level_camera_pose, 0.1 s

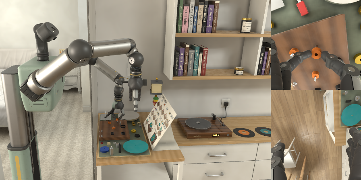R 8 501 1278, 0 100 0, -3 0 100, 126, tips 0 -75 145, 23 74 147, 0 74 147, -23 74 147. L -125 867 1889, -5 100 1, 97 5 -25, 17, tips 0 19 145, 23 -87 141, 0 -16 146, -23 -91 139. Base. Camera 954, 1 32 95, 100 -2 0
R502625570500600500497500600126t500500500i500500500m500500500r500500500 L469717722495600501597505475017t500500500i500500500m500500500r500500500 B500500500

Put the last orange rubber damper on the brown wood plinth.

L469717722495600501597505475002t500495498i500496497m500509497
